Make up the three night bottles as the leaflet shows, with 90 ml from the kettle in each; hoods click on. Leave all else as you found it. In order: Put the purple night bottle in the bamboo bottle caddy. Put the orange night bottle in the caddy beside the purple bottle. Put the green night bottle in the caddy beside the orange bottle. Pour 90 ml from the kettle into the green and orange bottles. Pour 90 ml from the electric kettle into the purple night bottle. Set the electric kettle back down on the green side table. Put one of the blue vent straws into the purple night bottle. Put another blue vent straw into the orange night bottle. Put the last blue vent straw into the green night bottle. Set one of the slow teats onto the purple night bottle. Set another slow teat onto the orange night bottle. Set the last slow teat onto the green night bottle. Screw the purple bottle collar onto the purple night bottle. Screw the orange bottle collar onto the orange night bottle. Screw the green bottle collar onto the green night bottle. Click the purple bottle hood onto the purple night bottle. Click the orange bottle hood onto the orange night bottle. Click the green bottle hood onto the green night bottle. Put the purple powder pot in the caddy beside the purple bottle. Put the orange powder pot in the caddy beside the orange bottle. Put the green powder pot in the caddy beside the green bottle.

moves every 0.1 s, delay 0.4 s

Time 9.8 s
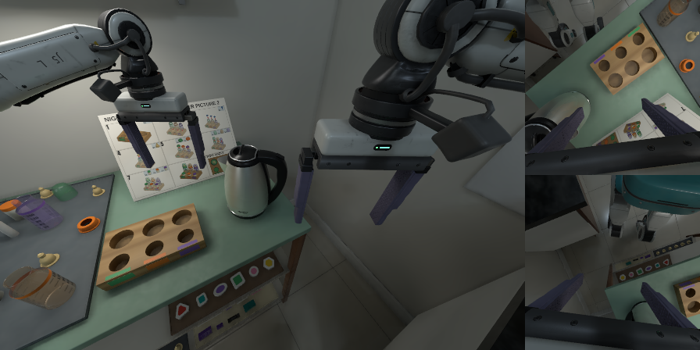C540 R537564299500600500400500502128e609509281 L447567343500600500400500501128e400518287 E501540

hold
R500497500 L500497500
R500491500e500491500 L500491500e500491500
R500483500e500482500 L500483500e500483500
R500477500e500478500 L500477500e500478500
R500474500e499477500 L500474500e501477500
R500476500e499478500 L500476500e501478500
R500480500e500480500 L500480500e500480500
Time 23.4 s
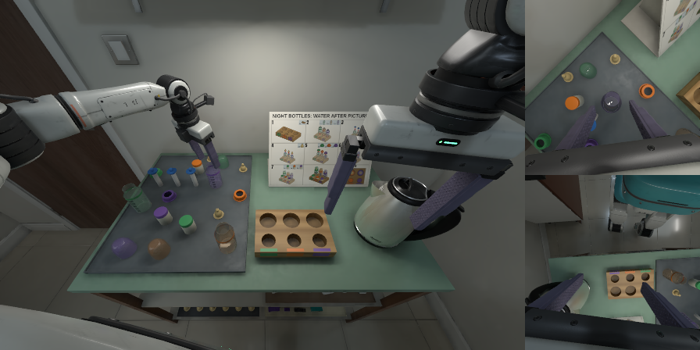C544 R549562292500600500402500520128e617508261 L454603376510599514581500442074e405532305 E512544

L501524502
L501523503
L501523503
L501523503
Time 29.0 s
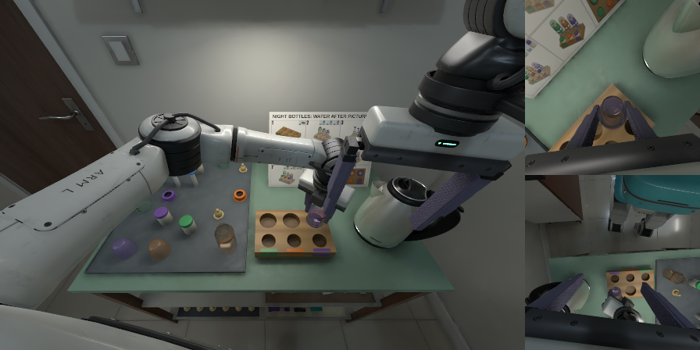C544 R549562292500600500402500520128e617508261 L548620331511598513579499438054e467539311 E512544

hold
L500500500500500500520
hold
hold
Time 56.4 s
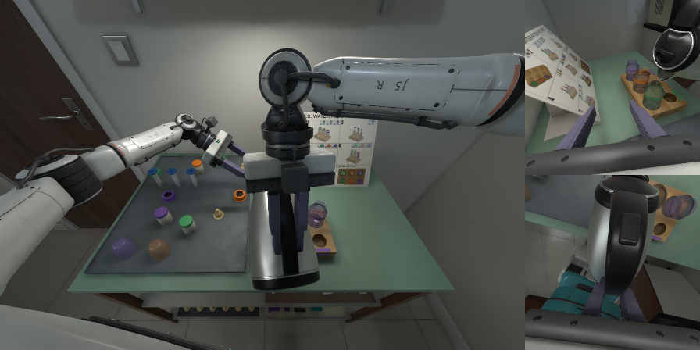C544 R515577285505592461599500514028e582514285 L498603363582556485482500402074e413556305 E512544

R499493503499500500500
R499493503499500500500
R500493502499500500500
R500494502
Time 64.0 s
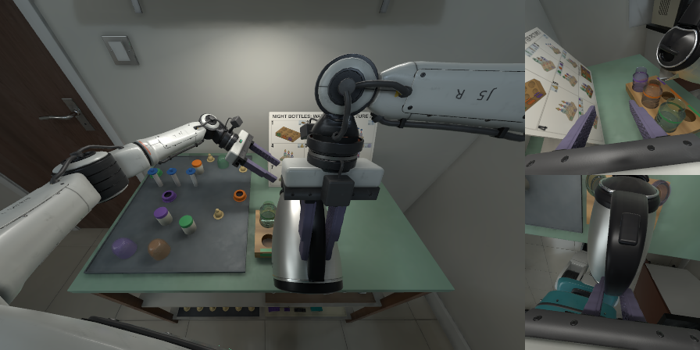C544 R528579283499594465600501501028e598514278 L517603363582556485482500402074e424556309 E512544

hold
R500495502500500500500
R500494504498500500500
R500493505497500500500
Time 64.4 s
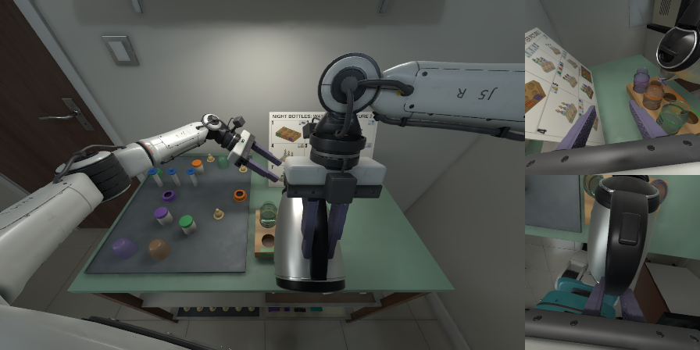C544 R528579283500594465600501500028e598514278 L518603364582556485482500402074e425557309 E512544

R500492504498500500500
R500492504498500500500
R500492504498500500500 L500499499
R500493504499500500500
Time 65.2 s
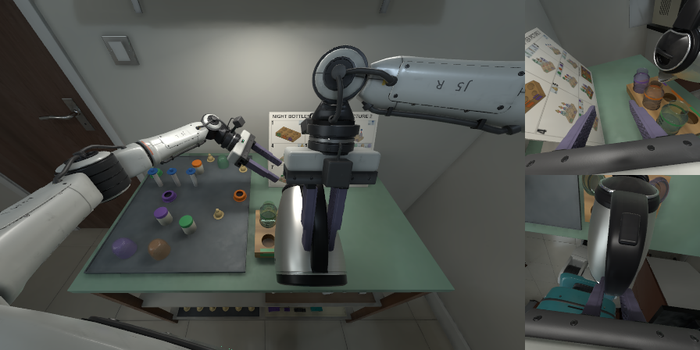C544 R528576285500590457600501500028e595515280 L518603364582556485482500402074e425557309 E512544

R499493503499500500500
R499495503499500500500
R500496502
hold
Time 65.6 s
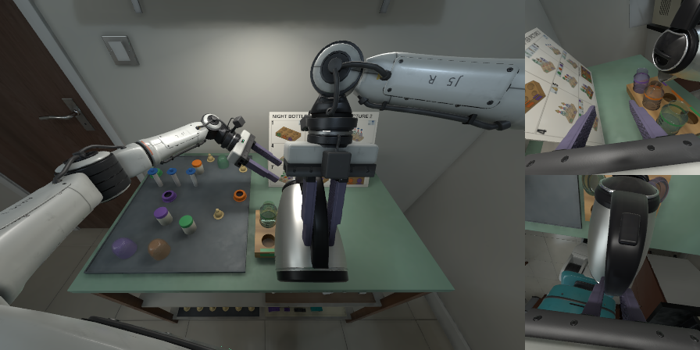C544 R529574287500589454600500500028e594515281 L518603363582556485482500402074e425557309 E512544

hold
R500496501500500500500
hold
hold
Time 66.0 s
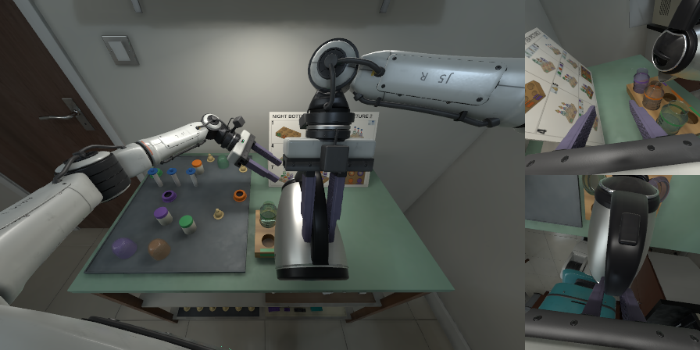C544 R528573288500587451600500500028e593516281 L518603363582556485482500402074e425557309 E512544

hold
R500496501
hold
R499496501500500500500
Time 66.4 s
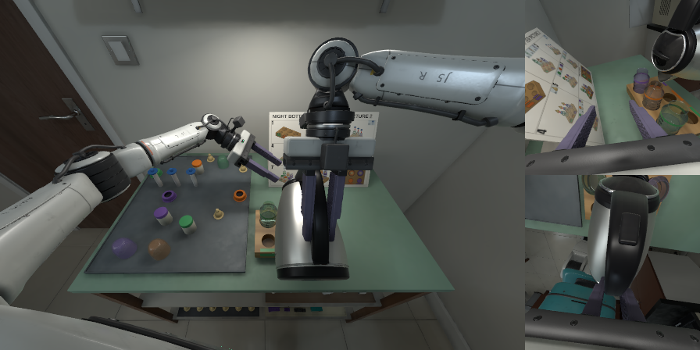C544 R529573288500587450600500500028e593516282 L518603363582556485482500402074e425557309 E512544

hold
R500496501
hold
hold
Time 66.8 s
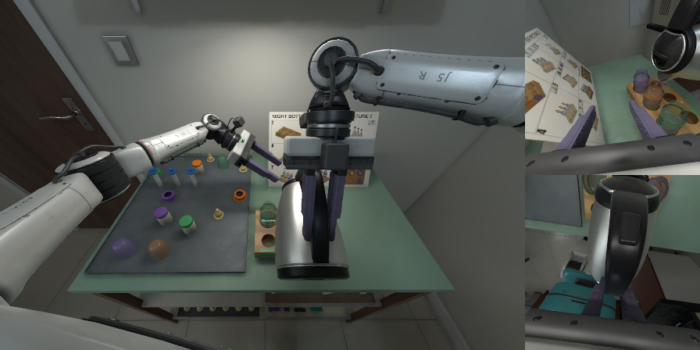C544 R529573288500587450600500500028e593516282 L518603363582556485482500402074e425557309 E512544

R500497501500500500500
hold
R500496501
hold
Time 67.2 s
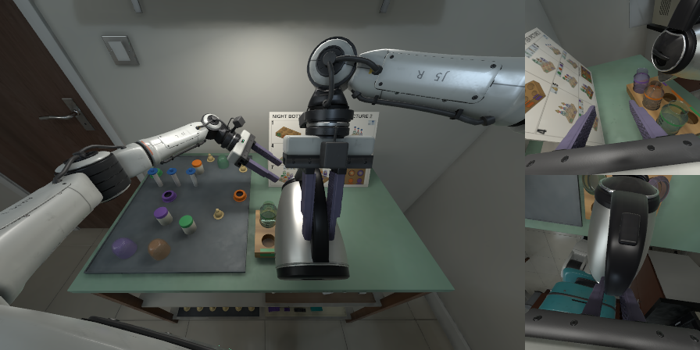C544 R528572288500586450600500500028e592516282 L518603363582556485482500402074e425557309 E512544

hold
hold
R499497501500500500500
hold
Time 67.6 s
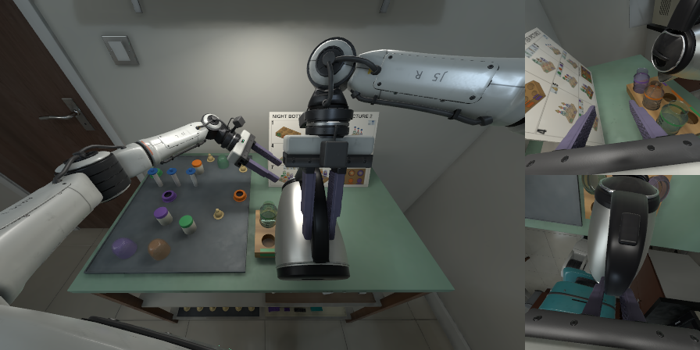C544 R529572288500586449600500500028e592516282 L518603363582556485482500402074e425557309 E512544

hold
hold
hold
hold
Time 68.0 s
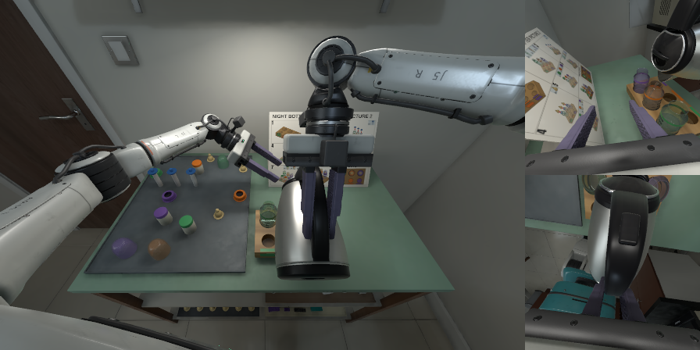C544 R528572288500586448600500500028e592516282 L518603363582556485482500402074e425557309 E512544

hold
hold
hold
hold
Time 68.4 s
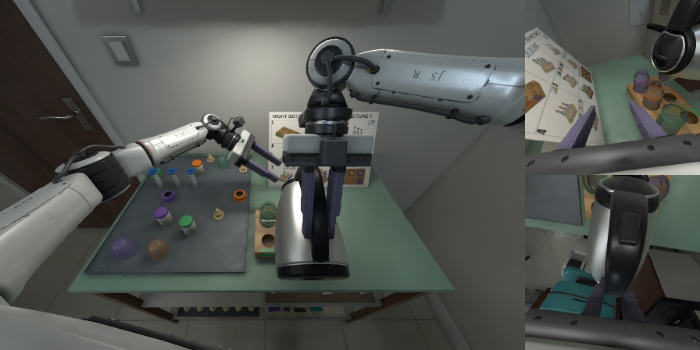C544 R528572288500586448600500500028e591516282 L518603363582556485482500402074e425557309 E512544

hold
hold
hold
hold
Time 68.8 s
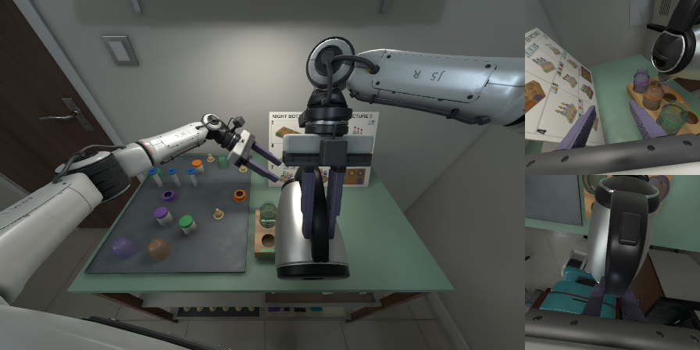C544 R528572288500586448600500500028e591516282 L518603363582556485482500402074e425557309 E512544

hold
hold
hold
hold
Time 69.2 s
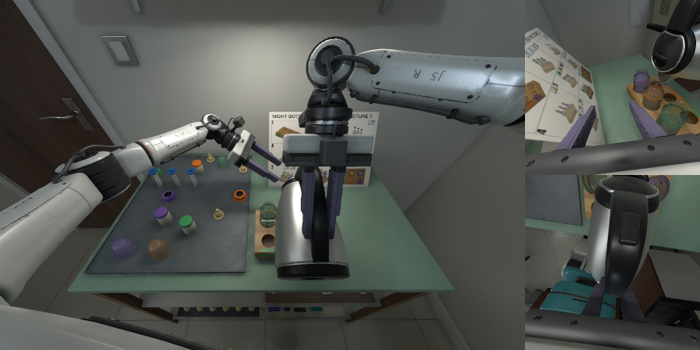C544 R528572288500586448600500500028e591516282 L518603363582556485482500402074e425557309 E512544

R500500498503500500500
R500503496505500500500
R500504494506500500500
R500505494507500500500e507494495
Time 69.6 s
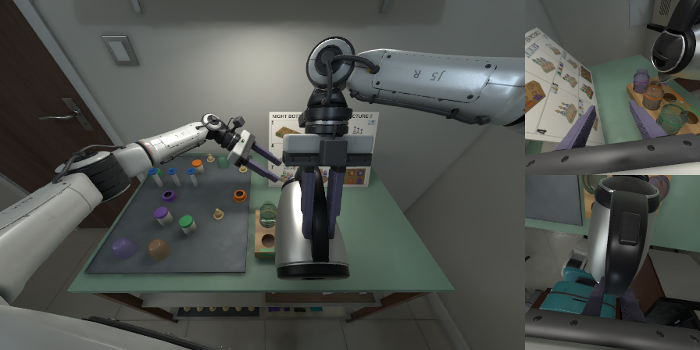C544 R528572288500586448600500500028e591516282 L518603363582556485482500402074e425557309 E512544

R500502496e505495496
Re502497498
hold
hold
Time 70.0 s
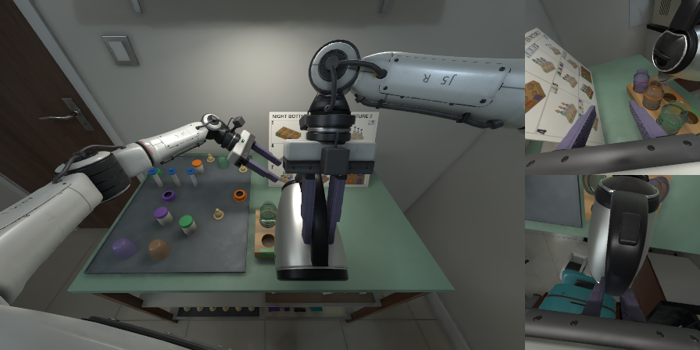C544 R528574287500588453600500500028e594516281 L518603363582556485482500402074e425557309 E512544

hold
hold
R500497500502500500500
hold
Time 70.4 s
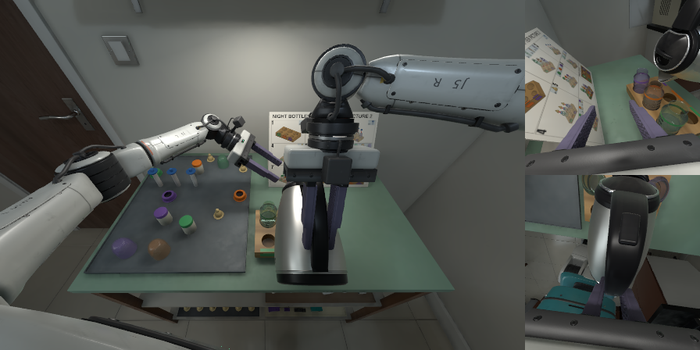C544 R528576286500590456600500500028e595515280 L518603363582556485482500402074e425557309 E512544

R500497501
hold
hold
R502499498503501500500 L504500500
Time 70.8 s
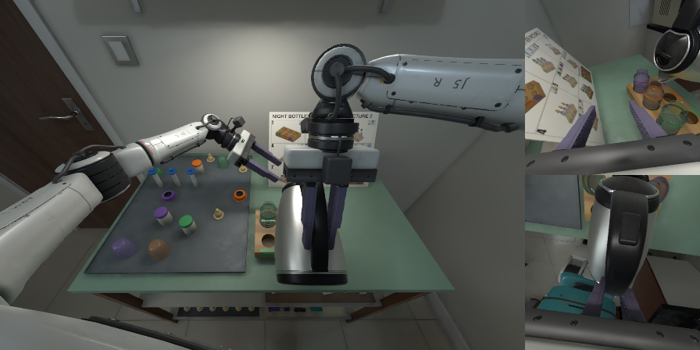C544 R528576285500590456600500500028e595515280 L518603363582556485482500402074e425557309 E512544

R506500496505502500500 L509500499
R513498496506503500500 L518499499
R517496498504505500500 L525499500
R519496500502506500500 L529500500
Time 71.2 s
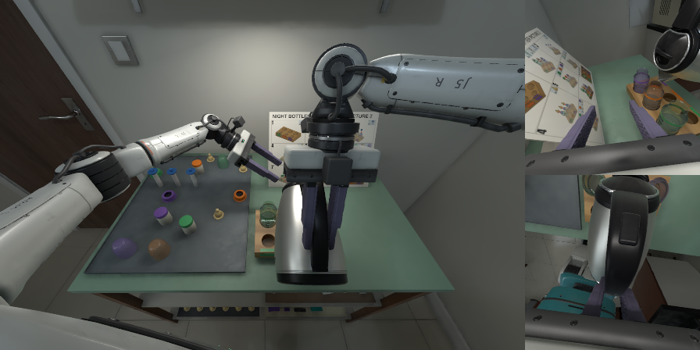C544 R529576286500590457600500500028e595515280 L518603363582556485482500402074e425557309 E512544

R520497502500506500500 L530500500
R517496504499505500500 L526499500
R513496504498504500500 L519500499
R507496503 L509500499
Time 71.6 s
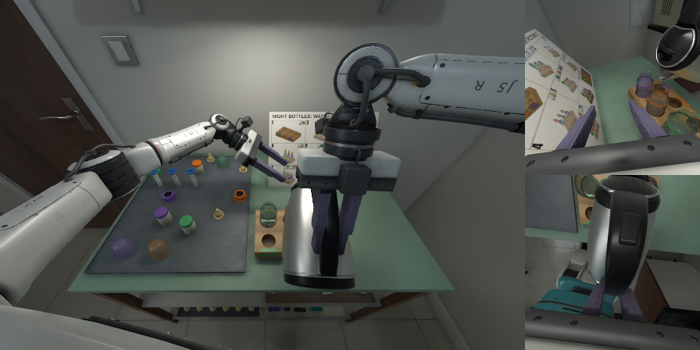C544 R534576284498593462600501495028e602514276 L525603364582556485482500402074e430557311 E512544

L503500500
hold
hold
R500496502499500500500
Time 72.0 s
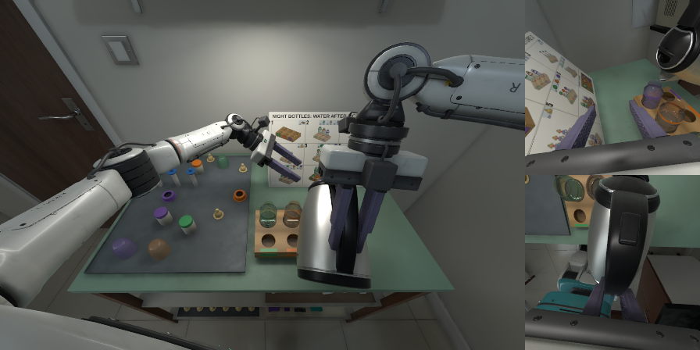C544 R541576285494591460599501487028e608515272 L536603364582556485482500402074e440556312 E512544

R500494503497500500500
R500493504497500500500
R500493504498500500500
R500493504498500501500
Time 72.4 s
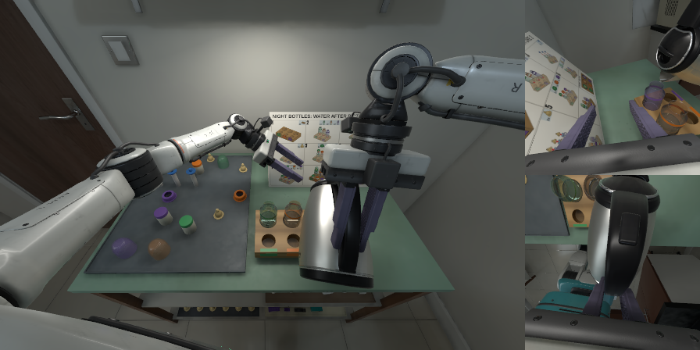C544 R542576285494591460599501487028e609515272 L538603364582556485482500402074e441556312 E512544

R500493504498500501500
R500493504498500500500
R500493503
R500494503499500500500
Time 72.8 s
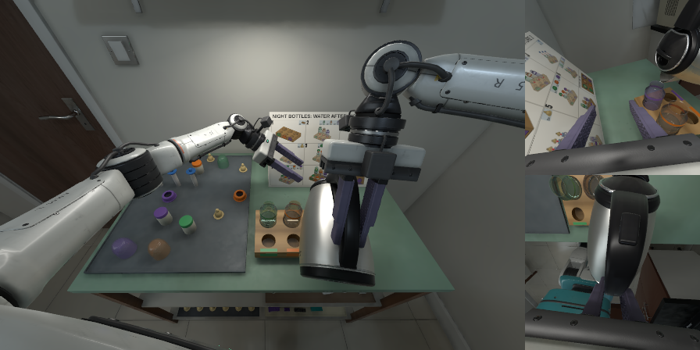C544 R542574287494589454599500487028e607516273 L537603364582556485482500402074e441556312 E512544

R501493503498500500500
R501494503498500500500
R500495503499500500500
R500495502499500500500
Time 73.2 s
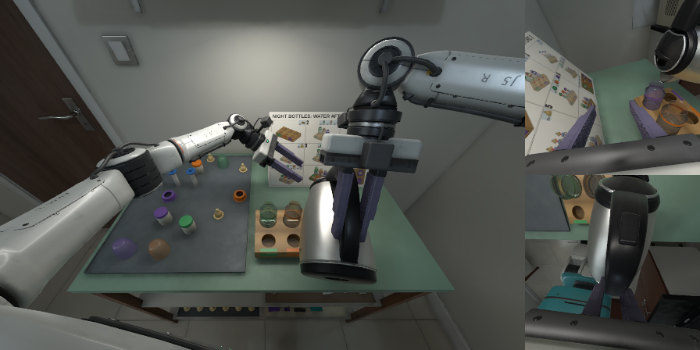C544 R542573288493587450599500487028e605516275 L537603364582556485482500402074e440556312 E512544

hold
R500497501
R500497501
R500496501500500500500
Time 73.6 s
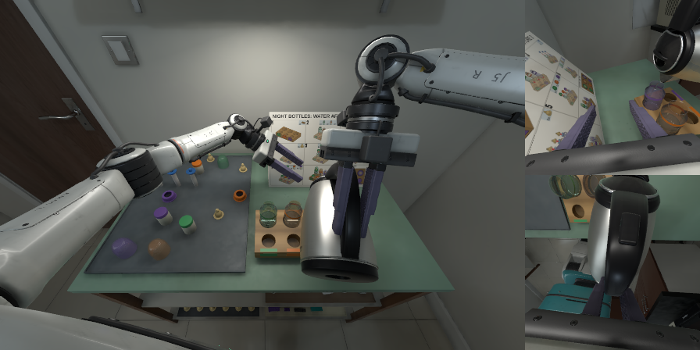C544 R542571289493584447599500487028e604517276 L537603364582556485482500402074e440556312 E512544

R500496501
hold
R500497501500500500500
hold
